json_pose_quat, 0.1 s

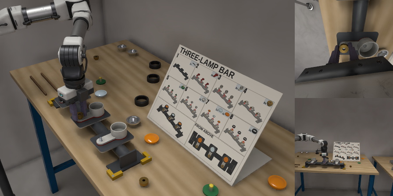R 398 -413 80, -1 0 -100, 98 20 -1, 27. Base. Camera 67 -1261 711, 50 68 -54, 80 -60 -1
{"arm": {"position": [0.398, -0.413, 0.080], "rotation": [0.005, -0.632, -0.775, 0.001], "gripper": 0.027}, "base": [0.000, 0.000, 0.000]}

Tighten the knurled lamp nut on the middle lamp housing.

{"arm": {"position": [0.399, -0.414, 0.080], "rotation": [0.005, -0.740, -0.673, 0.005], "gripper": 0.000}}
